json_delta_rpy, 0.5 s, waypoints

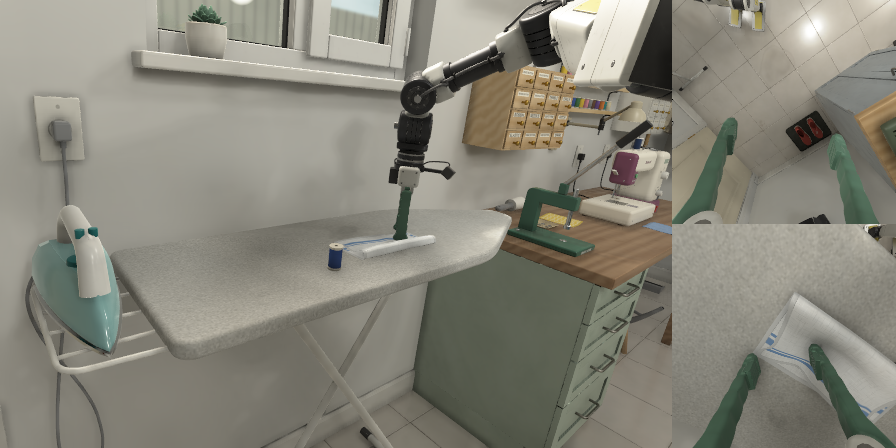R 314 -788 896, 0 1 -100, 4 100 1, 69. L 507 402 1149, 0 0 -100, 0 100 0, 124. Camera 405 236 1222, 7 -95 -31, -99 -10 9

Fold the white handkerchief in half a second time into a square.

{"right": {"position": {"x": -0.1, "y": -1.0, "z": 3.6}, "rotation": {"roll": -0.5, "pitch": 0.2, "yaw": 0.0}}, "left": {"position": {"x": 0.4, "y": -0.9, "z": 0.2}, "rotation": {"roll": 0.1, "pitch": 0.0, "yaw": 0.0}}}
